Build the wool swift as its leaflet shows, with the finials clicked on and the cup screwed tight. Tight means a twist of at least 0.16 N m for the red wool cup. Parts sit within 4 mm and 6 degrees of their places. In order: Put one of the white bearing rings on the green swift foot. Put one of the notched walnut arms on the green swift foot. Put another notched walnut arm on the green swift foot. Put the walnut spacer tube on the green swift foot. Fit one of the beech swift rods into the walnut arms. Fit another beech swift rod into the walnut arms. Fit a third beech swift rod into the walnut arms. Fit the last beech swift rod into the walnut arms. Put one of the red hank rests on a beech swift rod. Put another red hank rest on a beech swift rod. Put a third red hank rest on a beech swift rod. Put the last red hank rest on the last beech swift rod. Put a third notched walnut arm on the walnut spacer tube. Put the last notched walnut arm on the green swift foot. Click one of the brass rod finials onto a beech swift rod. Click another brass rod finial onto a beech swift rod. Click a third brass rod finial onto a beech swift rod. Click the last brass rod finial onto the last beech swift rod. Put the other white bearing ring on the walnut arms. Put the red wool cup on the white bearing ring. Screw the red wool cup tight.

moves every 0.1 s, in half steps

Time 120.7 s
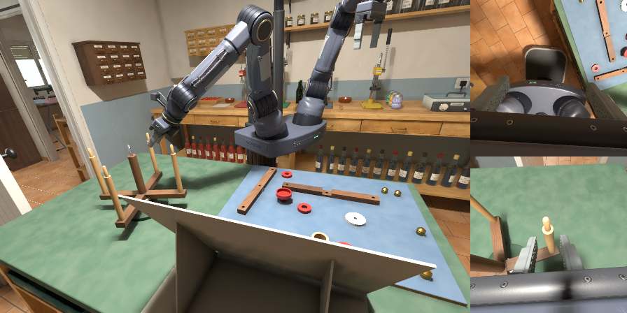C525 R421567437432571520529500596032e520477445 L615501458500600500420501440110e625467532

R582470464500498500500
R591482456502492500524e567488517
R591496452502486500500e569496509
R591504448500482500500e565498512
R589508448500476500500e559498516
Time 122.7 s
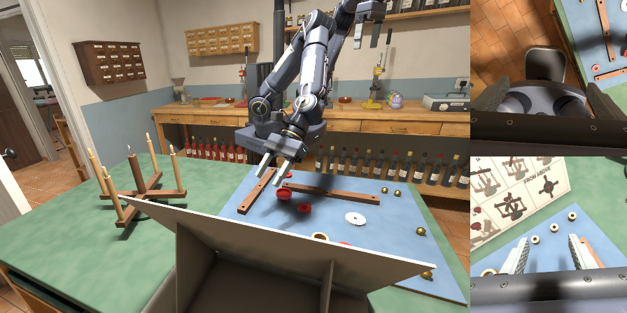C525 R519579374444570456438500579056e571485454 L615501458500600500420500440110e625467532

R588524444500470500500e521526485
R590524442500468498500e519528483
R588524444500468498500e517528481
R585524446500470500500e514528477
R587526448498470500500
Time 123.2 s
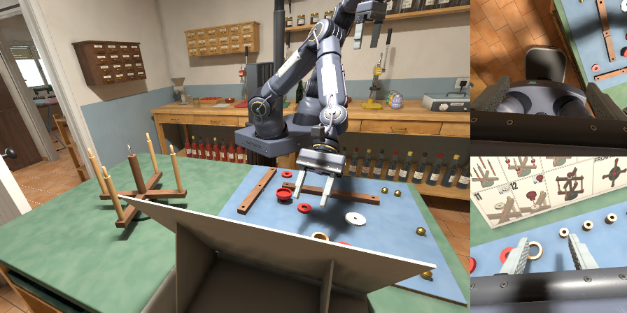C525 R543586358459571443418499558056e576492449 L616501458500600500420500440110e625467532

R590528446498470498500
R590526446500474500500
R585522446500480500500
R588524446500484498500
R587524450500490498500
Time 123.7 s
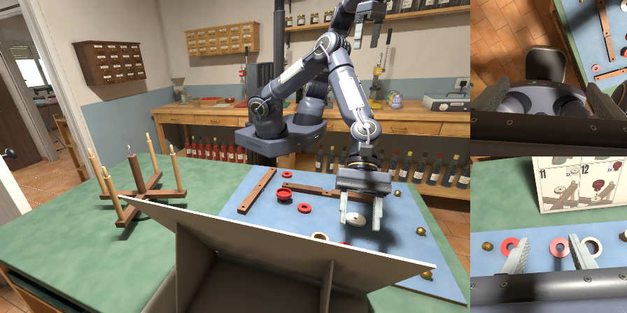C525 R568594342472571435408500539056e578502440 L616501458500600500420500440110e625467532

R579524452
R564522462498498500500
R542522473
R521516487
R510508493
